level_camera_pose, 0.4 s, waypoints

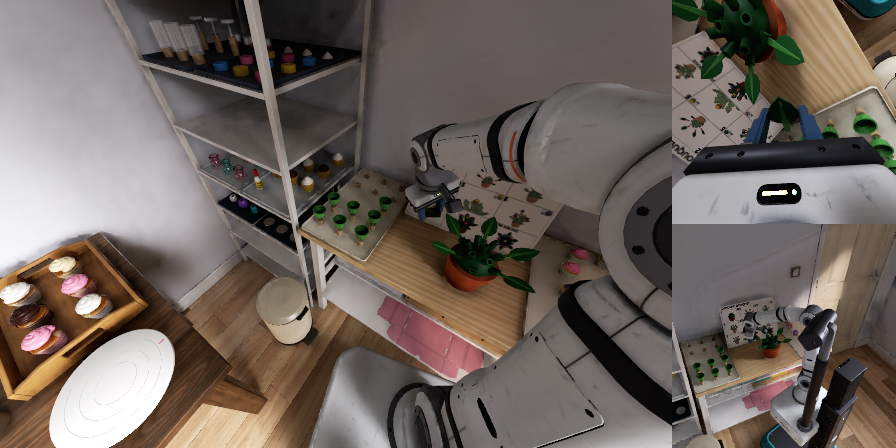R 254 423 434, 31 93 20, -89 36 -28, 41. Base. Camera 641, 0 74 68, 100 0 0
R564606358531593520411536472041 B500500500

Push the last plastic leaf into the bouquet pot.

R570609335522597511403520515031
